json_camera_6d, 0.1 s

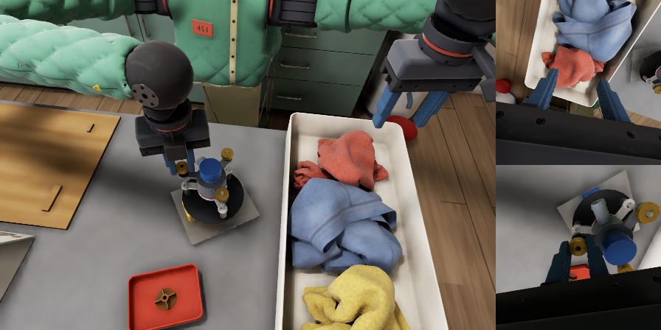R -124 2 579, -4 58 82, 98 -16 15, 22. L 233 -72 472, -3 57 82, -100 3 -6, 56. Base. Camera 1470, 3 -57 -82
{"right": {"position": [-0.124, 0.002, 0.579], "rotation": [-0.218, -0.801, 0.557, 0.975, -0.158, 0.154], "gripper": 0.022}, "left": {"position": [0.233, -0.072, 0.472], "rotation": [0.061, 0.823, -0.565, -0.998, 0.031, -0.062], "gripper": 0.056}, "base": [0.000, 0.000, 0.000]}

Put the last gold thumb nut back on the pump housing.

{"right": {"position": [-0.124, 0.006, 0.583], "rotation": [-0.218, -0.804, 0.553, 0.975, -0.159, 0.153], "gripper": 0.000}, "left": {"position": [0.233, -0.071, 0.472], "rotation": [0.060, 0.823, -0.565, -0.998, 0.030, -0.063], "gripper": 0.056}, "base": [0.000, 0.000, 0.000]}
